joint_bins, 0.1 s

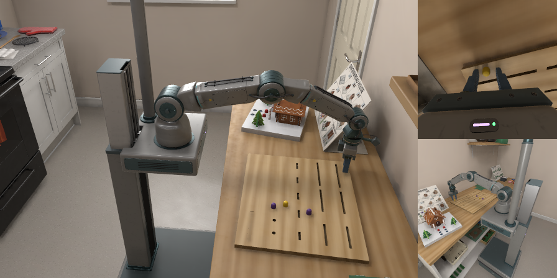R joints 2 71 10 47 -10 62 19, 759 18 37, 1 0 -100, -23 -97 0, 37. Torso joints 602. Base. Camera 359 -1272 984, -10 83 -55, 99 11 -1

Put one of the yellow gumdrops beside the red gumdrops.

128 129 128 127 128 128 128 80 128 128 128 128
